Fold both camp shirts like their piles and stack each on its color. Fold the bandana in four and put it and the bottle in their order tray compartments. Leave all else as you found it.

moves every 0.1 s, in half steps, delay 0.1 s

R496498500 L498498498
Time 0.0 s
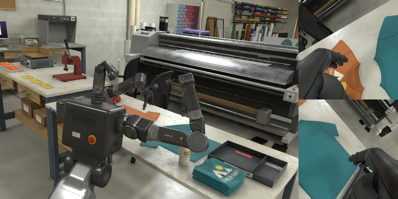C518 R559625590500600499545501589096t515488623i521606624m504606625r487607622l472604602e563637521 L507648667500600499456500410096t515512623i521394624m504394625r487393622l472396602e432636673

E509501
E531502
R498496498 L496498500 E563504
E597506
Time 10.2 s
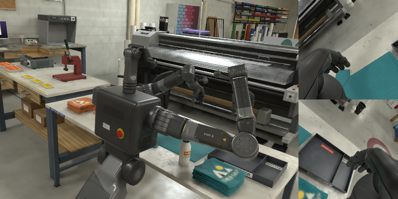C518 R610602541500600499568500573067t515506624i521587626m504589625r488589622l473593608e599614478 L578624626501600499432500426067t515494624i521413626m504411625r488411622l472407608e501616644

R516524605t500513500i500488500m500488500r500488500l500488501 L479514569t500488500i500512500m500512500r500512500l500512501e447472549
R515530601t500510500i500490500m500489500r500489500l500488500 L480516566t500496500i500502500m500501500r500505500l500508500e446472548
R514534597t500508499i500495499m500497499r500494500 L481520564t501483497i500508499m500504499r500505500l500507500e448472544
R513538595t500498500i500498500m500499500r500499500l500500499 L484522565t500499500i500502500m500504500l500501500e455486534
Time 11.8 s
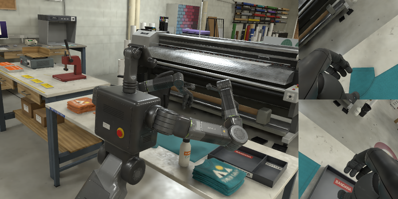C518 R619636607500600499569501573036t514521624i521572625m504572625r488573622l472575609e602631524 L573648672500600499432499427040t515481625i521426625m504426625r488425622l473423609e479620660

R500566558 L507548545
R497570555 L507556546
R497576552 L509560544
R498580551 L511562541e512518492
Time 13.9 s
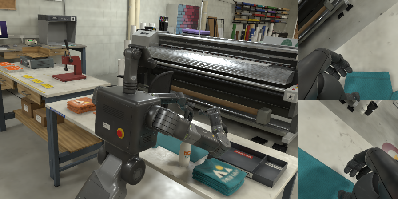C518 R620682634500600499569500572036t514521624i521572625m504572625r488573622l472575609e592648538 L581684695500600499432500427040t515481625i521426625m504426625r488425622l473423609e489631652

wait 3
R497502500 L497502497
R497506500 L497508497
R496510498 L496512496
R496510498 L496510496
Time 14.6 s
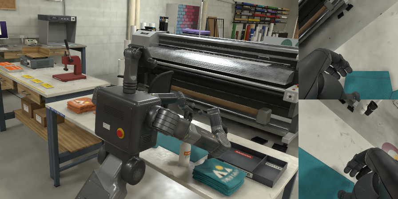C518 R619683634500600499569500572036t514521624i521572625m504572625r488573622l472575609e592648538 L581685694500600499432500427040t515481625i521426625m504426625r488425622l473423609e489632651

R494512497501500501500 L496510496
R494512497 L497510497
R496512496 L497510497
R497510497 L497508497
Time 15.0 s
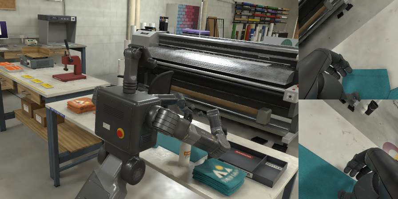C518 R619686633500600500569500572036t514521624i521572625m504572625r488573622l472575609e591650537 L581687694500600499432500427040t515481625i521426625m504426625r488425622l473423609e489633651

R497510497 L496508498
L496506498
hold
hold
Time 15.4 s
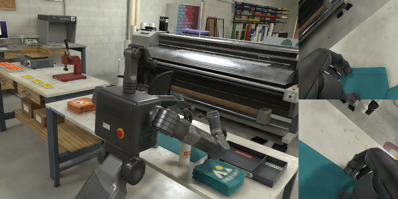C518 R619688633500600500569500572036t514521624i521572625m504572625r488573622l472575609e591650537 L581689694500600499432500427040t515481625i521426625m504426625r488425622l473423609e489634651

hold
R497498500
R497502500 L499500499
R499504499 L499502499
R499504499 L497504497
R499504499 L497504497
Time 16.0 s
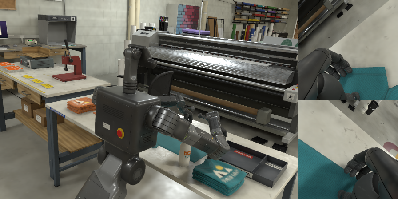C518 R619689633500600500569500572036t514521624i521572625m504572625r488573622l472575609e591651537 L581690694500600499432500427040t515481625i521426625m504426625r488425622l473423609e489634651

R497504500 L496504498
R497504500 L497504500
R497504500 L497504500
R499506499 L499506499
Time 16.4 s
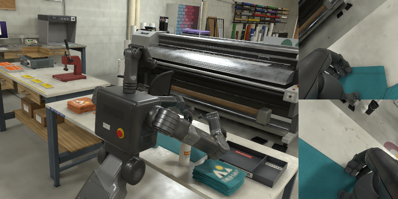C518 R619690633500600500569500572036t514521624i521572625m504572625r488573622l472575609e591651537 L581691694500600499432500427040t515481625i521426625m504426625r488425622l473423609e489635650

Rt501500501
L499506499i500499500
hold
Lt501499500
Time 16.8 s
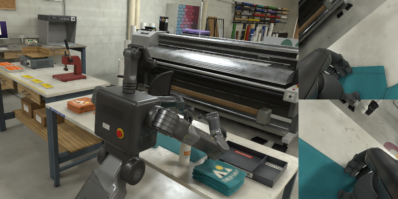C518 R619690633500600500569500572036t514522625i521572625m504572625r488573622l472575609e591651537 L581691694501600499432500427040t514481625i521426625m504426625r488425622l473423609e489635650

Rt501500500
Rm500499500 Lm500500501
Rt501504500i500498500m500497500r500497500l500497500 Lt501496500i500502501m500502501r500503500l500502500
R496506496t501505500i500495500m500495500r500495500l500495500 L496506496t501494500i500504500m500505500r500505500l500504500
R493506493m500495500r500495500l500495500 L493506493i500505500m500505500r500505500l500504500
R490506490t500505500i500495500m500495500r500495500l500495500 L489506491t500495500i500506500m500505500r500505500l500504500
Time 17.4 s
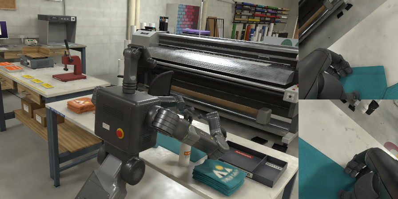C518 R618690633499600500569500573029t515524625i521569625m504568625r488569622l472571609e591651537 L581691694501600499432500427033t515477625i521429625m504429625r488429622l472426609e489635650

R490504490t500505500i500495500m500495500r500495500l500495500 L489506491t500495500m500505500r500505500l500505500
R490504490t500504500i500495500m500495500r500495500l500495500 L489504491t500496500i500505500m500505500r500505500l500505500
R492504491t501503500i500495500m500495500r500495500l500494500 L489506491t500496500i500506500m500505500r500505500l500505500
R492504491t500503500i500495500m500495500r500495500l500494500 L489506491t500496500i500505500m500505500r500505500l500505500
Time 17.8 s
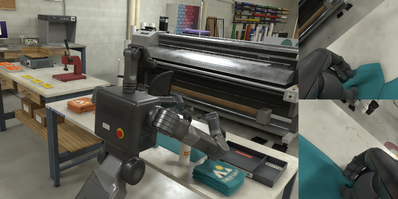C518 R617690632500600500569500573016t515531624i521563625m504562625r488563622l472565609e591652535 L579691692501600499432500427020t515471624i521435625m504436625r488435622l472432609e486636652

R492504491t500502500i500495500m500495500r500495500l501494500 L489504491t500497500i500505500m500505500r500505500l500506500
Rt500502501i500495500m500495500r500494500l501494500 Lt500497500i500505500m500505500r500505500l500506500
Rt500502501i500495500m500495500r500494500l500494500 Lt500497500i500505500m500505500r500505500l500506500
Rt500503501i500495500m500495500r500494500l500495500 L496506498t500497500i500505500m500505500r500505500l500506500
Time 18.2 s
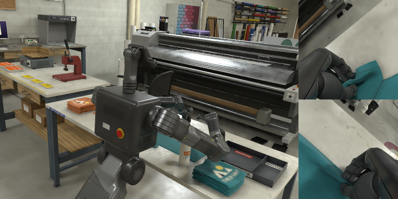C518 R616690631500600500569500572006t515535624i521557626m504556625r488556622l473557609e591652534 L578691691501600499432500427009t515466624i521442625m504442625r488442622l472439609e485636653

R499506496t500505500i500494500m500495500r500494500l500494500 Lt500496500i500505500m500505500r500505500l500506500
Rt500506500i500494499m500495500r500494500l500495500 Lt500496500i500505500m500505500r500506500l500506500
Rt500507499i500493498m500494499 Lt500495500i500506499m500505500r500506500l501506500
Rt501507498i500495498m500498499 Lt500495500i500506499m500505500r500506500l501505500
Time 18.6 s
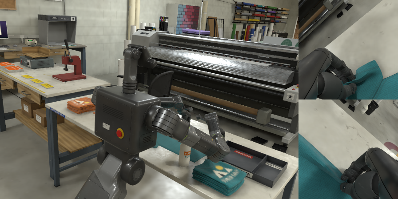C518 R616689631500600500569500573000t515537626i521553626m504552626r487548622l472550610e591652534 L578691691501600499432500427001t515463625i521448626m504448625r487448622l472447610e485636653

Rt501511496i499492497m500497498 Lm500505500
Rt501515495i499491497m500496498 Lt500493498m500502499
Lt500487496i499508497m500504498
Lt501485495i499509497
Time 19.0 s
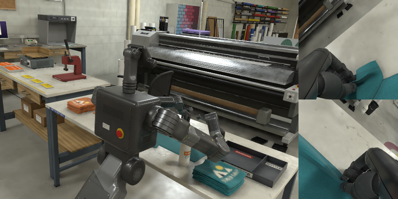C518 R616690631500600500569500573000t515538625i522552626m503551626r488547622l472549609e591652534 L578691691501600499432500427000t515463625i521449626m504450626r487453622l473451610e485636652

R499506499t502521492i498487495m501494497 L497504497t502478492i499512495m501506497
R500502497t504530487i498483493m501491496 L494496497t503470487i498517493m501508496
R499496496497500500500t504532485i498482492m501491495 L493486496t503468485i498518492
R499488493i500481492 L490474495m501508496
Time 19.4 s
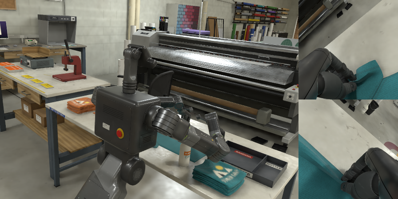C518 R616689631500600500569501573000t513538625i517552626m503550626r488547622l472549609e591652534 L578690691500600499432499427000t516462625i522449626m504452625r488453622l473451610e484636653

R497482491499502499500 L488462493m501508496
R496480493502502496500 L485458487503502497500
R493480493504500496500 L482456481506502495500
R493484493504500496500 L481458480506500495500
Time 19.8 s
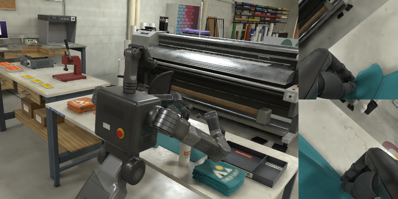C518 R616687629501600500569499572000t514539625i520551626m503550626r488547622l472549609e592652533 L576683689502600501431502427000t514461625i519448626m504452625r488453622l473451610e479635656

R495486494506500495500 L479460478506500495500
R495488494 L478462477506500495500
R495488494504500496500 L475466477506500495500
R493488493506500495500 L474468475506500495500
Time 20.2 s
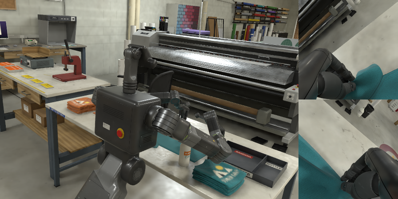C518 R615684628504600503569495572000t514539625i520551626m503550626r488547622l472549609e592652531 L572676685506600505432508427000t514461625i519448626m504452625r488453622l473451610e473635659

R492488494507500493500 L475472474506500495500e468494513
R492488491507500493500 L474474472507500493500
R490488490506500495500 L470476471509500492500
R489490488507500493500 L468478469509500492500
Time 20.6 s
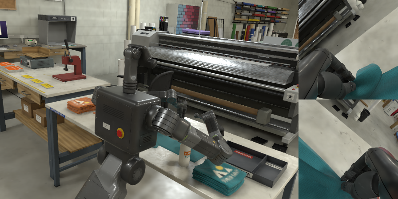C518 R614682627508599508569489572000t514539625i520551626m503550626r488547622l472549609e592653527 L567671680510599510432515428000t515461625i519448626m504452625r488453622l473451610e466634662

R489492491507500493500 L468480469509500492500
R489492491507500493500 L470482471507500493500
R492494491506500495500 L475484474506500495500
R493496493 L479488478504500496500
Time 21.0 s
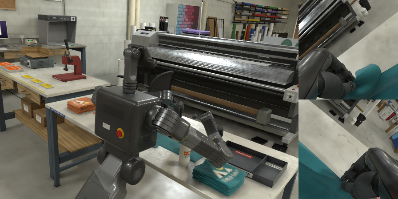C518 R612681626513598512568483571000t514539625i520551626m503550626r488547622l472549609e592654524 L562668675515598515433522429000t515461625i519448626m504452625r488453622l473451610e460636663

L486492485503500497500
R497498497501500499500
R499498499
hold
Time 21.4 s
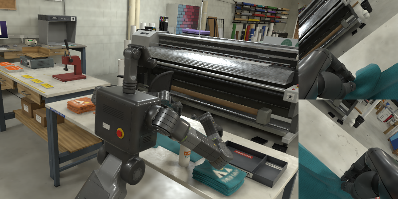C518 R612681625514598513568481571000t514539625i520551626m503550626r488547622l472549609e592655523 L560667673517597517434524429000t515461625i519448626m504452625r488453622l473451610e458636663

hold
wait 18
Re507490499
Re519470496
R499496499e531450495
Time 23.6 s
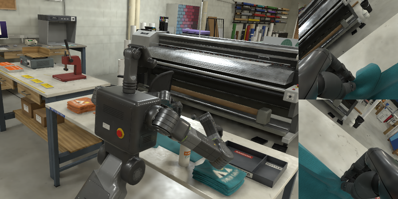C518 R612681625514598513568481571000t514539625i520551626m503550626r488547622l472549609e593653523 L560667673516597517433523429000t515461625i519448626m504452625r488453622l473451610e459636663

Re534440495
Re533438497
Re528438501
Re524438502
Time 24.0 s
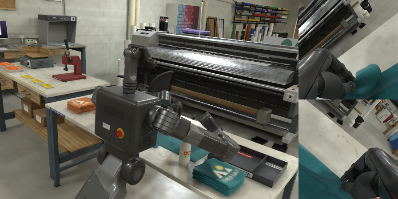C518 R612681625514598513568481571000t514539625i520551626m503550626r488547622l472549609e599641522 L560667673516597517433523429000t515461625i519448626m504452625r488453622l473451610e459636663

Re521438505
Re518438508
Re515438510
Re514436512
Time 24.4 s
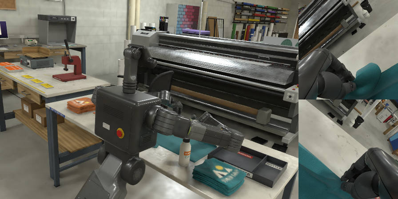C518 R612681625514598513568481571000t514539625i520551626m503550626r488547622l472549609e603630523 L560667673516597517433523429000t515461625i519448626m504452625r488453622l473451610e459636663

Re510452510
hold
hold
hold
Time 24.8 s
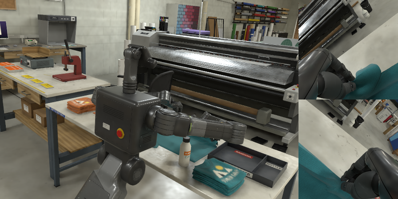C518 R612681625514598513568481571000t514539625i520551626m503550626r488547622l472549609e604623524 L560667673516597517433523429000t515461625i519448626m504452625r488453622l473451610e459636663

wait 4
R497498497 L493498493503500497500
R495496494501500499500 L488498487504500496500
R492494491503500497500 L478502479507500493500
R489492488504498496500 L473502474510500490500
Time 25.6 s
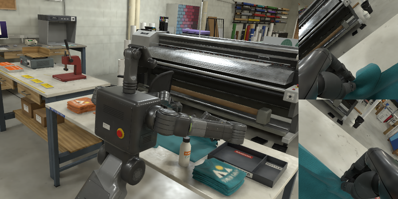C518 R611681625514598514568480571000t514539625i520551626m503550626r488547622l472549609e604624524 L559667672518597518434526430000t515461625i519448626m504452625r488453622l473451610e457637663

R488492487504498496500 L467506468512500489500e466514499
R488492487506500495500 L469506466510500488500e468514498
R489494486506500495500 L468512469510500488500e469518496
R489498486506500495500 L471516469512500489500e472524493
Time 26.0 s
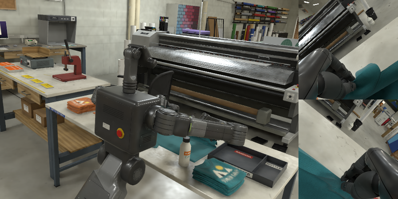C518 R609680623517597517567476570000t514539625i520551626m503550626r488547622l472549609e604624521 L554668666525593525436536432000t515461625i519448626m504452625r488453622l473451610e450641663

R488500487504500496500 L471516469512500489500e473522492
R488500487504500496500 L471516469510500490500
R486502485503500497500 L470520471510500490500
R488504484503500497500 L471524472510500490500
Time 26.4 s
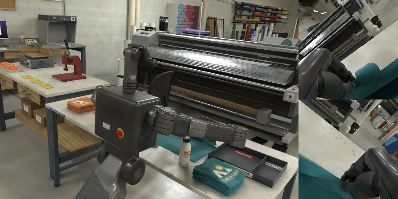C518 R608680620520596520566472570000t514539625i520551626m503550626r488547622l472549609e604625518 L549672661532589532439545435000t515461625i519448626m504452625r488453622l473451610e445645661

R489504486504500496500 L474528472510500490500
R491506487 L478528477509500492500
R492506491503500497500 L482524481507500493500
R495504494 L486516488506500495500
